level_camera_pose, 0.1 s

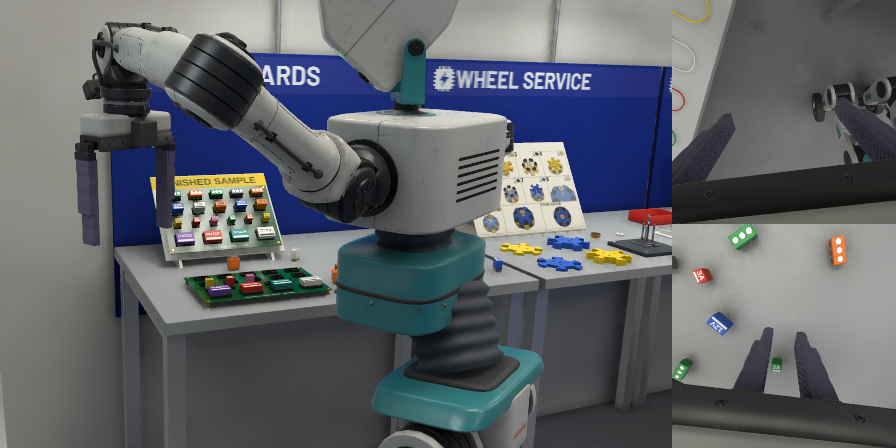R 209 459 2016, 0 100 -1, -75 1 66, 28. L -292 260 1084, 0 100 0, 54 0 84, 128. Base. Camera 529, 1 22 98, 100 -3 0
R552615754500600499425501566028 L427565521500600500554500584128 B500500500

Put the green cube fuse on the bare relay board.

R559616762501600500422501563028
